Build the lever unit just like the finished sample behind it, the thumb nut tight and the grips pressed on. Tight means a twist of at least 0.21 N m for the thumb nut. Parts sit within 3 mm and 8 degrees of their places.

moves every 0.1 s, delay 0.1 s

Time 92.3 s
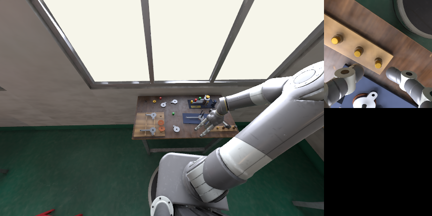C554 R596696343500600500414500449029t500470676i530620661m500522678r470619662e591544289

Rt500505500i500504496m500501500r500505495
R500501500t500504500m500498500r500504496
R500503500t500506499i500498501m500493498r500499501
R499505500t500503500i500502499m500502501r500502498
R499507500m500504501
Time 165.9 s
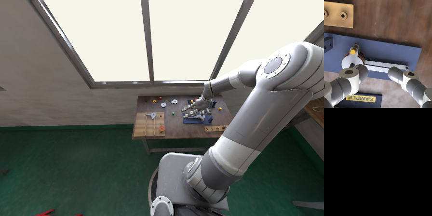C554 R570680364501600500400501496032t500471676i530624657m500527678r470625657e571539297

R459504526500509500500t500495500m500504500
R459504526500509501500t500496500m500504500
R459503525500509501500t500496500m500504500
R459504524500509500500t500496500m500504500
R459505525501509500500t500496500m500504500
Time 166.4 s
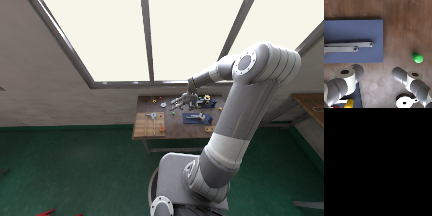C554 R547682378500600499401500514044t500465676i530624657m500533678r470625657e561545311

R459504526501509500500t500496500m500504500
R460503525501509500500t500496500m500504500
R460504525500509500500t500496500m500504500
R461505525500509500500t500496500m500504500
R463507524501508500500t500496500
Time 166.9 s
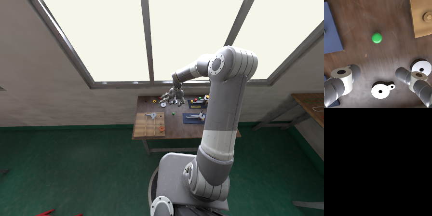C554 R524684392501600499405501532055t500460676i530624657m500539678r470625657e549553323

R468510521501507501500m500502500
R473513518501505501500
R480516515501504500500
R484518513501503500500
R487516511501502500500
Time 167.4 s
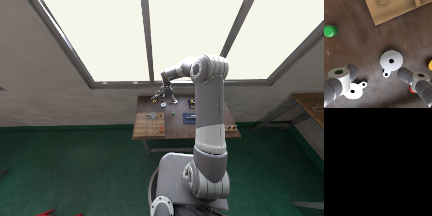C554 R509691403501600499410501543060t500457676i530624657m500541678r470625657e540564332

R490513509
R494509506501501501500
R497506504
hold
hold
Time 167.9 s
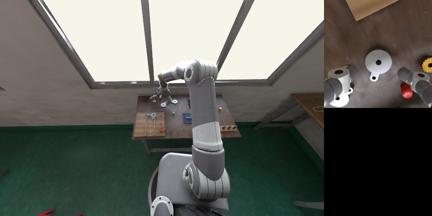C554 R505697407500600500411500545060t500457676i530624657m500541678r470625657e538569335

hold
hold
R500500500
R500501500
R500502499
R500504499
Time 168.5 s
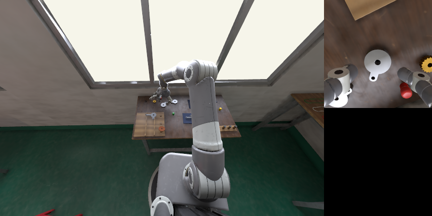C554 R505697407500600500411500545060t500457676i530624657m500541678r470625657e538569335

R500507500
R500509500500499500500
R500511499
R500512499500499500500
R500511500
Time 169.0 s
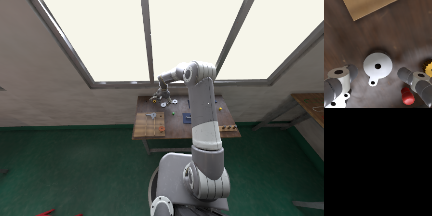C554 R505702406500600500410500544060t500457676i530624657m500541678r470625657e538572337

R500508500
R500505499
R500502499500499500500
R500501500
hold
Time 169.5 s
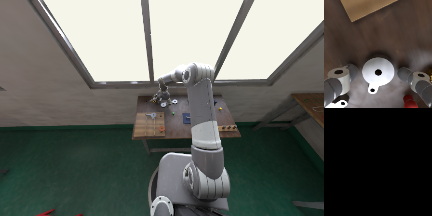C554 R505705406500600500410500543060t500457676i530624657m500541678r470625657e538573338

hold
Rm500501500
R501500501t500504500m500496500
Rt500505500m500494500
Rm500495500
Rt500505500m500495500
Rt500505500m500495500
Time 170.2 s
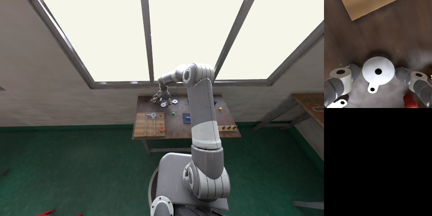C554 R505705407500600500410500543052t500461676i530624657m500536678r470625657e538573338

Rt500505500m500495500
Rt500504499m500494499r500499501
Rt500510497i500495504m500484495r500494505
Rt500517495i500493506m500473491r500493506
Rt500518494i500492506m500472490r500492506
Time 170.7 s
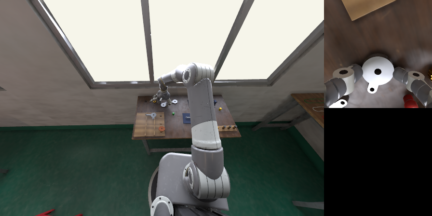C554 R505705406500600500410500543044t500465675i530621660m500532677r470621660e538573338

R499498500t500519495i500492506m500471491r500492506
R499496500t500519495i500492506r500492506
R500493500i500492505r500492505
R500492500i500492505r500492505
R500493500i500492505m500471490r500492505
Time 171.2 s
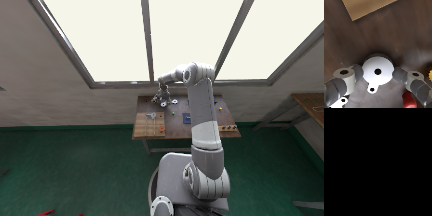C554 R505703407500600500410500543043t500466675i530608668m500532678r470608669e538572337

R500495500i500492504r500492505
Ri500492504r500492505
Ri500493504r500492504
hold
Ri500495503
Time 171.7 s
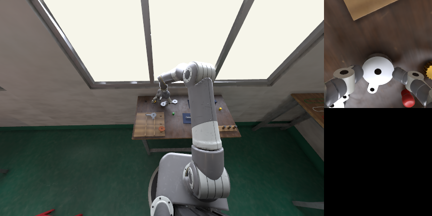C554 R505702407500600500410500543043t500466675i530598675m500532678r470597675e538571336

R501499500r500498501
R501497499
R502493499
R503487498
R504482497
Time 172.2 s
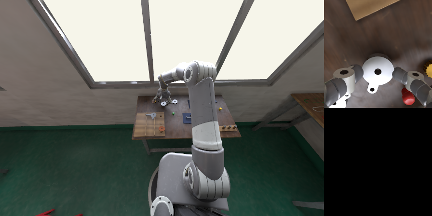C554 R506699406500600500410500543043t500466675i530595676m500532678r470595676e539569335

R509477495
R515473492500498500500
R524475487500495500500
R533480483499493500500
R540485481499491500500
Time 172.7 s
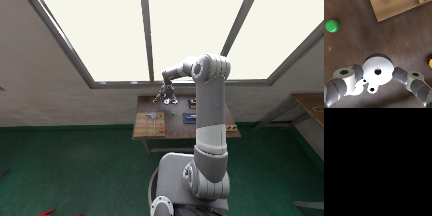C554 R516686400500600500407500536043t500466675i530595676m500532678r470595676e546558327

R544489480500490500500
R544490479500489500500
R544489480499489500500
R544490481499489499500
R544490480499489499500
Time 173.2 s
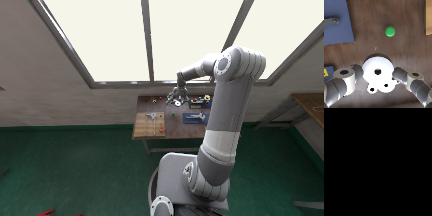C554 R540680389500600501401500516043t500466675i530595676m500532678r470595676e559548315

R544490479499490500500
R544489479500490500500
R544490480500490500500
R542492481499490500500
R538495484499491500500
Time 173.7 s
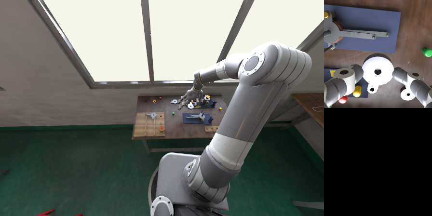C554 R565675378500600501400500496043t500466675i530595676m500532678r470595676e570542303

R534499487500493499500
R529502489500495499500
R526504491499496500500
R524505493499497500500
R522504494500498499500e513503496
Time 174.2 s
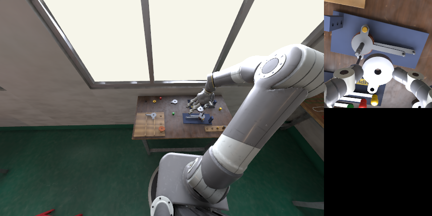C554 R581676372500600500401500485043t500466675i530595676m500532678r470595676e576542298

R518503495500498499500e511503496
R514503496500498500500e507502498
R510502498
R506501499500499500500
R502500499
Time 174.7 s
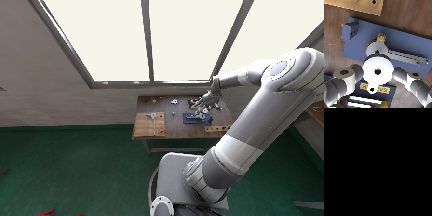C554 R588678370500600500402500482043t500466675i530595676m500532678r470595676e580543297

hold
hold
R500500500
R500501500
R500503500
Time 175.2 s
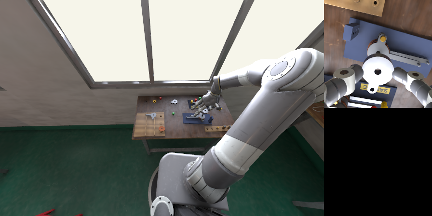C554 R588678370500600500402500482043t500466675i530595676m500532678r470595676e580543297

R499504499
R499505499
R500505500
R500506500
R500506500
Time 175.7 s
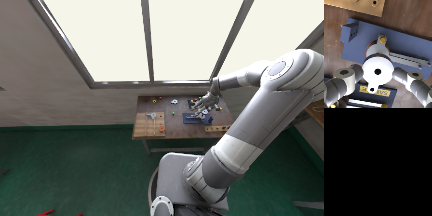C554 R588681370500600500402500482043t500466675i530595676m500532678r470595676e581544298

R500505500
R500504500
R500503500
hold
hold
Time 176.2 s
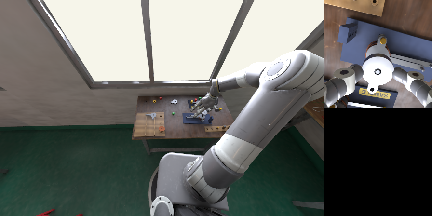C554 R588683370500600500402500482043t500466675i530595676m500532678r470595676e582545299

hold
R500500500
R500501500
R500502500
R500502500
R500503500
R500503500
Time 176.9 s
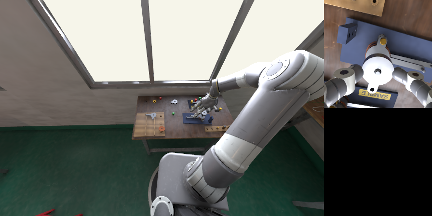C554 R588684370500600500402500482043t500466675i530595676m500532678r470595676e582545300

R500504500
R500505500
R500507500
R500508499
R500509499
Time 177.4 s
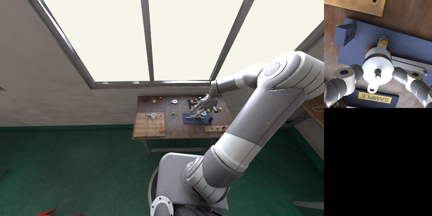C554 R588688370500600500402500482043t500466675i530595676m500532678r470595676e583547302

R500509500
R500509500
R500508500
R500507499
R500506500
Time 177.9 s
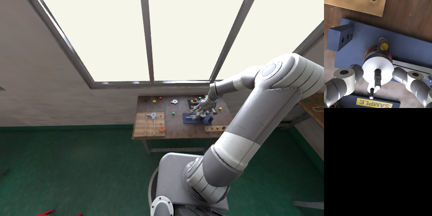C554 R588693370500600500402500482043t500466675i530595676m500532678r470595676e584549304

R500504500
R500502500
R500501500
hold
hold
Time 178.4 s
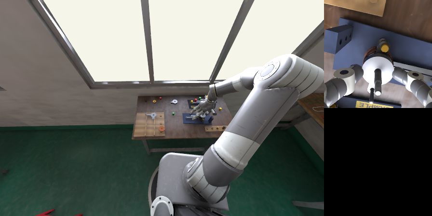C554 R588694370500600500402500482043t500466675i530595676m500532678r470595676e584550305

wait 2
R500500500t500514497m500478494
Rt500505499m500492498
Rt500499500m500501500
R500500500t500498500m500502500
Rt500497500m500503500
Rt500496500m500503500
Rt500495500i500515492m500505500r500514492
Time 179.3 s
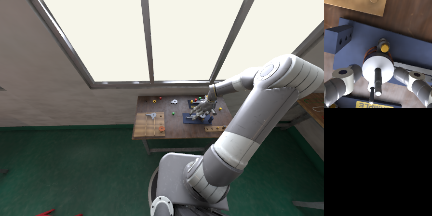C554 R588694370500600500402500482049t500463676i530595676m500535678r470595676e584550305

Ri500520489r500519489
Ri500523485r500520488
Ri500515489r500517488
Ri500510492r500511491
Ri500506495r500507494
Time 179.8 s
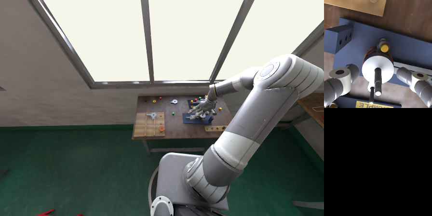C554 R588694370500600500402500482057t500459676i530619661m500539678r470619662e584550305

Ri500504497r500504497
hold
hold
R500497500
R500492500
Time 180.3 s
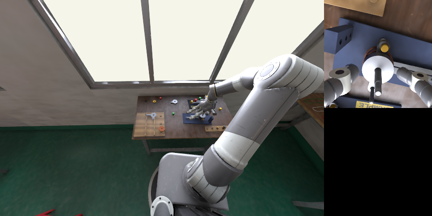C554 R588694370500600500402500482057t500459676i530625657m500539678r470625657e584550305

R500485499
R499479499
R495474497
R489470495t500498500m500501500
R476474491499500500500
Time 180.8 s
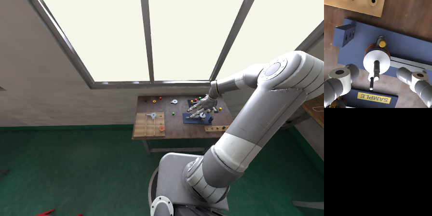C554 R586683369500600501402500482057t500459676i530625657m500539678r470624657e580543298

R464482487498500500500m500502500
R457493487496501501500
R455501487495501501500
R454506488494501501500
R454506488494501501500t500499500m500501500
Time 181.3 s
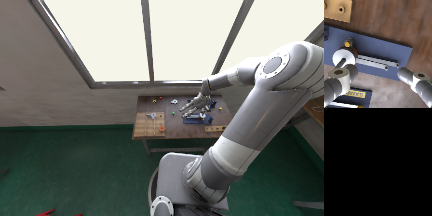C554 R565678362500600495401499483060t500457675i530625657m500541678r470624657e570538297

R454507488494501501500
R454507488494501501500t500498500m500501500
R454507488494501501500
R455507488494501501500m500501500
R455506488495501501500
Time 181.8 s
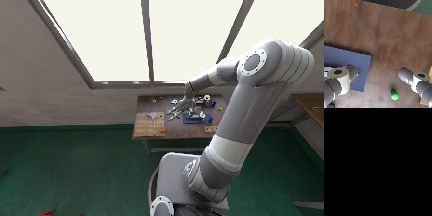C554 R539682355499599484401496486063t500456675i530625657m500542678r470624657e562541305

R455507488495501502500
R456508488495501502500
R459510490495502501500t500499500m500501500
R465512492
R471515493498500501500
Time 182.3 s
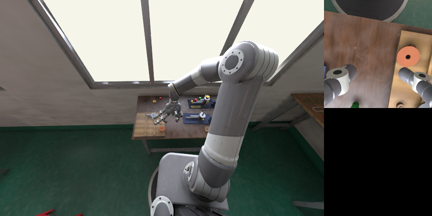C554 R515686349497597475401494489064t500455675i530625657m500543678r470624657e554546314

R476516494
R480517495
R483515496
R486513498
R491509498
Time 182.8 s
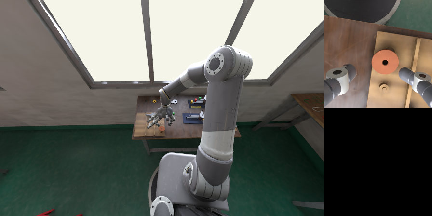C554 R503695346496596473401493489064t500455675i530625657m500543678r470624657e549552321

R494505499
hold
hold
hold
R500501499
R500503498
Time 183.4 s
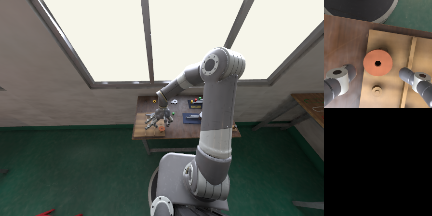C554 R501697346496596474401493489064t500455675i530625657m500543678r470624657e548552322

R500506497
R500509497
R500511497
R500510496
R500508497
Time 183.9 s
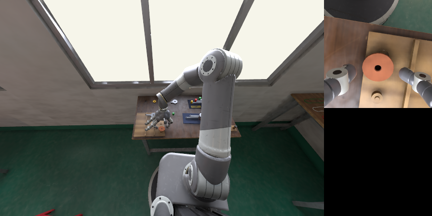C554 R501702344496596474401493489064t500455675i530625657m500543678r470624657e547555324

R500506498
R500504499
R500502500
hold
R500500500
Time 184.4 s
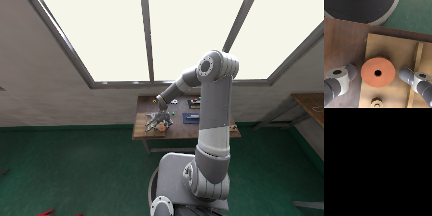C554 R501704344496596474401493489064t500455675i530625657m500543678r470624657e547556325

hold
Rm500501501
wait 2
R499501501
hold
Rm500502500
Rt500504500m500496500
Rm500495500
Rt500505500
Rt500505500m500495500
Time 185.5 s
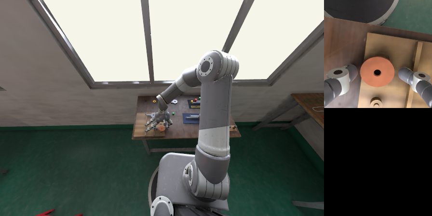C554 R501704344496596474401492489060t500458675i530625657m500541678r470624657e547556325

Rm500495500
Rt500504500m500495500
Rm500495500
Rm500495500
Rm500496499
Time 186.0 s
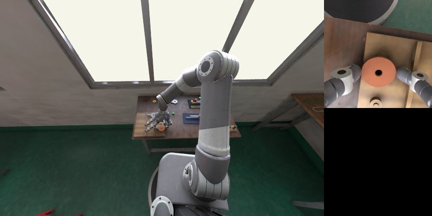C554 R501704344495596474401492489053t500462676i530625657m500539678r470624657e547556325

Rt500506499i500497502m500489498r500498502
Rt500510498i500493506m500483496r500494505
Rt500512497i500493506m500482496r500491507
Rt500512497i500492506m500482496r500492507
Ri500492506r500492506
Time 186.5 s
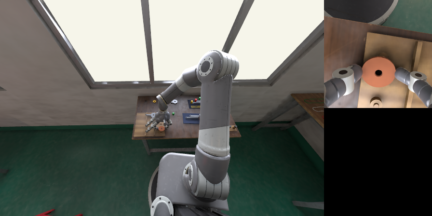C554 R501704344496596474401492489048t500464675i530618663m500536677r470617663e547556325

Ri500492506r500492506
Ri500492505r500492505
Ri500492505r500493505
Rr500494504
Ri500494503
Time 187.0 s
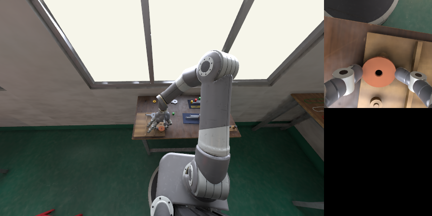C554 R501704344496596474401492489048t500465675i530606671m500536677r470607671e547556325

R500500500r500500499
R501498500i500495502r500501499
R501497500i500495502r500499500
R500496500i500495502r500495503
R500495501
